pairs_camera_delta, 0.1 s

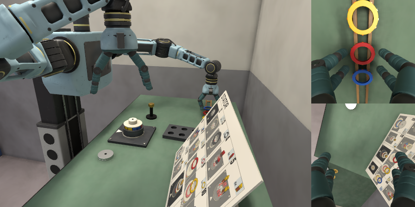R -85 -47 497, 0 94 35, 97 -8 23, 112, tips 19 -66 131, 19 66 131, -19 66 131, -19 -66 131. L 290 21 1096, -1 94 35, -97 -10 24, 54, tips 19 35 131, 19 -35 131, -19 -35 131, -19 35 131. Base. Camera 451, 0 -94 -35

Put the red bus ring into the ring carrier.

R: position x=+0 y=+0 z=+0 thumb thumb_x=+0 thumb_y=+0 thumb_z=+0 index index_x=+0 index_y=+0 index_z=+0 middle middle_x=+0 middle_y=+0 middle_z=+0 ring ring_x=+0 ring_y=+0 ring_z=+0 | L: position x=+2 y=+1 z=+0 rotation rx=+0.2 ry=+0.1 rz=-0.4 grip=+1 thumb thumb_x=+0 thumb_y=+0 thumb_z=+0 index index_x=+0 index_y=+0 index_z=+0 middle middle_x=+0 middle_y=+0 middle_z=+0 ring ring_x=+0 ring_y=+0 ring_z=+1 | base forward=+0 left=+0 turn_left=+0.0
